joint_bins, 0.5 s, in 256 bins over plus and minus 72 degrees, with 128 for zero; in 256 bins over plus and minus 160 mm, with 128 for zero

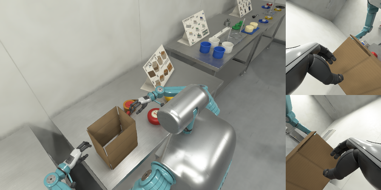R joints 47 57 -50 108 141 -31 -77, 479 -106 1021, 24 71 -66, 21 63 75, 46, tips 15 17 124, 21 77 126, 4 77 125. L joints 42 45 -16 70 133 -85 -81, 510 271 1015, 13 -76 -64, -11 63 -77, 45, tips 15 -17 124, 21 -77 125, 4 -77 125. Torso joints 302. Base. Camera -83 457 1946, 47 -54 -70, -78 -62 -4

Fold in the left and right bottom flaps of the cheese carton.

108 115 146 118 133 117 110 123 128 128 128 128 128 128 128 128 128 125 122 130 119 133 124 118 120 128 128 128 128 128 128 128 128 128 128 128 128 128
